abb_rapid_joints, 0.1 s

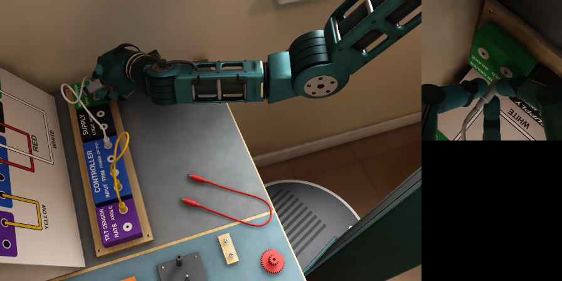R joints -46 17 64 -70 -47 -58, 537 335 76, 56 40 -73, -80 51 -33, 10, tips 0 -14 151, 12 7 151, -11 6 151. Torso joints 774. Base. Camera -5 544 757, 35 -39 -85, -68 -73 6
MoveAbsJ [-45.6,17.4,64.5,-69.7,-46.7,-58.2], vmax, fine, tool0;
g_MoveTo 10.2;
Set_thumb [0.0,-14.0,151.3];
Set_index [12.1,7.0,151.2];
Set_middle [-10.6,6.1,151.0];
Set_torso [773.6];
Set_base [0.0,0.0,0.0];

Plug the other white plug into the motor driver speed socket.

MoveAbsJ [-45.6,17.4,64.4,-69.7,-46.7,-58.2], vmax, fine, tool0;
g_MoveTo 0.0;
Set_thumb [0.0,-2.6,145.9];
Set_index [1.1,-4.0,143.3];
Set_middle [0.4,-4.9,144.1];
